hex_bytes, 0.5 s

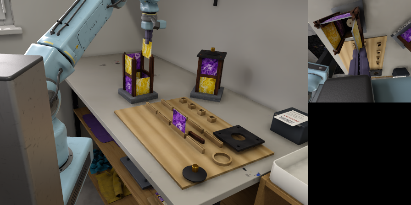R -17 245 1173, -2 100 3, 85 0 53, 1. Base. Camera 504, 1 42 91, 100 -3 0

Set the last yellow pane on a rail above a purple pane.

811807ADB8057A7804FFD800800800
